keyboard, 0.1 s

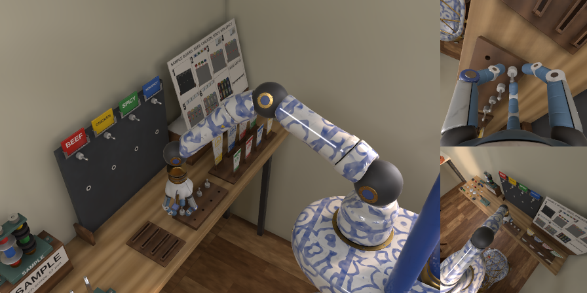R -133 1052 898, 0 100 1, -84 0 54, 35, tips 0 -25 146, 22 13 147, -22 13 147. Base. Camera 1088, 0 65 76, 100 0 0

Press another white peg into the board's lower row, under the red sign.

> f1 s1 x1
